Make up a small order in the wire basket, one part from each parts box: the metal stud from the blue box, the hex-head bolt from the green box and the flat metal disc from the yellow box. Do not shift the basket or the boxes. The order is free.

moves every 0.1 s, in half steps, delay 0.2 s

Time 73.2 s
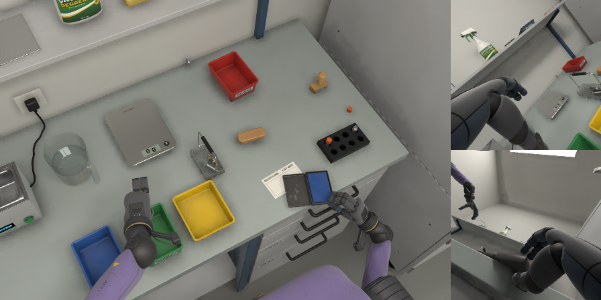C561 R595845402414507551494400503036t517515605i526566607m507566607e618872312 L459783373491589544519545413083t516511604i526408607m507408607e432752265

hold
Rt500505500i500495500m500495500
Rt500504500i500495500m500495500
Rt500503500i500495500m500495500
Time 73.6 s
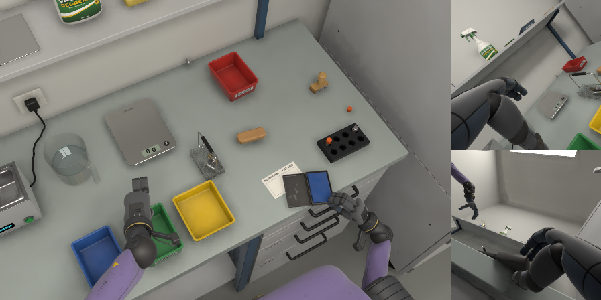C561 R595845402414507551494400503028t517518605i526562607m507562607e618872312 L459783373491589544519545413083t516511604i526408607m507408607e432752265

Rt500503500i500495500m500495500
Rt500504500i500495500m500495500
Rt500504500i500495500m500495500
Rt500504500i500499500m500500499
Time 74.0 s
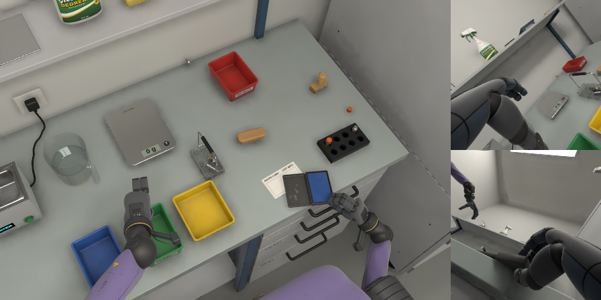C561 R595845402414507551494400503019t517522605i526557607m507557607e618872312 L459783373491589544519545413083t516511604i526408607m507408607e432752265

Rt500504500m500501500
Rt500504500
Rt500504500
Rt500504499i500496499m500497499
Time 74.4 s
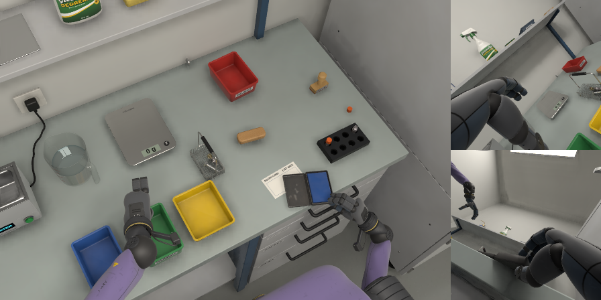C561 R595845402414507551494400503014t517526606i526556607m507556607e618872312 L459783373491589544519545413083t516511604i526408607m507408607e432752265

Rt501513496i500489496m500493498
Rt502522491i500482492m500490496
Rt503524489i500481491m500489496
Rt503525489i500481491m500489496
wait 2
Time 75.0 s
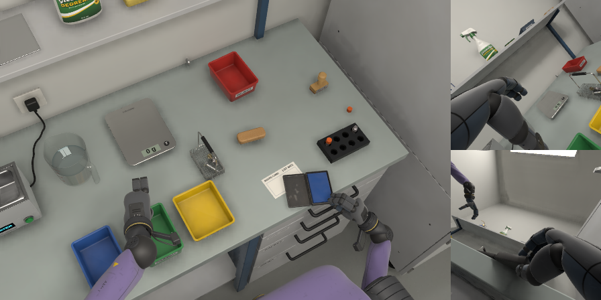C561 R595845402414507551494400503010t517529605i526555606m507555606e618872312 L459783373491589544519545413083t516511604i526408607m507408607e432752265

hold
R501488499
R501478499
R501474499
R501476499
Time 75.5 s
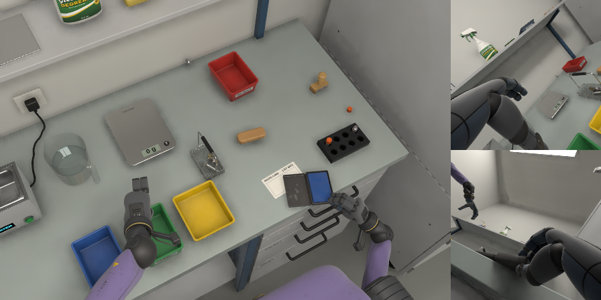C561 R595844402414507551494400504010t517529605i526554606m507554606e618872312 L459783373491589544519545413083t516511604i526408607m507408607e432752265

R500476497
R500474497
R501478499
R501482499
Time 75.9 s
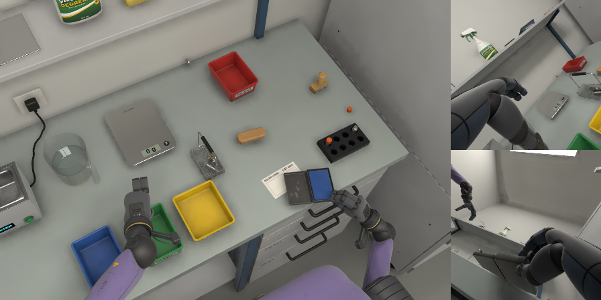C561 R595839402414507551494400504010t517529605i526554606m507554606e619872313 L459783373491589544519545413083t516511604i526408607m507408607e432752265

R501484499501500501500
R501486499
hold
hold
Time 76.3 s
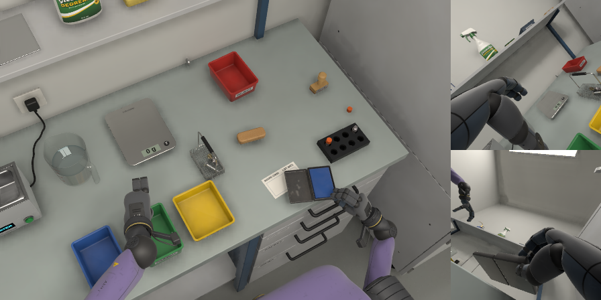C561 R595835402414507551494400503010t517529605i526554606m507554606e619872313 L459783373491589544519545413083t516511604i526408607m507408607e432752265

hold
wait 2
R499480499e524496500
R499460499500500500500e543492500
R497446500499502499500e537492509
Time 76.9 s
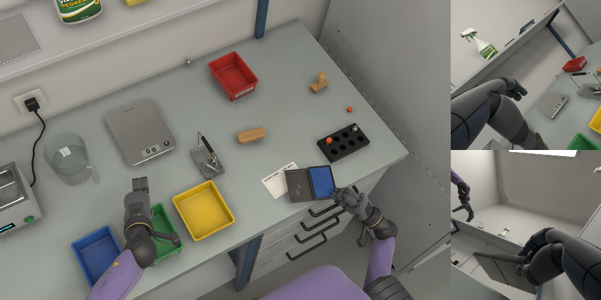C561 R595835402414506551494400503010t517529605i526554606m507554606e620872314 L459783373491589544519545413083t516511604i526408607m507408607e432752265

R495440503499502499500e515496519
R492436506498504496500e513496525
R491434508497506495500
R486436509497506495500
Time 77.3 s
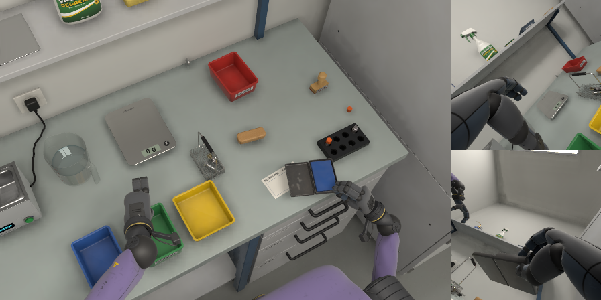C561 R594823403415508552493400504010t517529605i526554607m507554607e627871315 L459783373491589544519545413083t516511604i526408607m507408607e432752265

R482440514497508495500
R478444518494508495500
R476448518495508493500
R474452520495510493500
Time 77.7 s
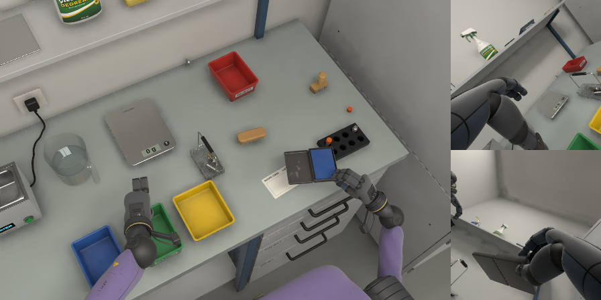C561 R591810406418515556488401508010t517529605i526554607m507554607e633868321 L459783373491589544519545413083t516511604i526408607m507408607e432752265

R470456524494510492500
R465460528494508492500
R464464529495508493500
R461466532497508495500
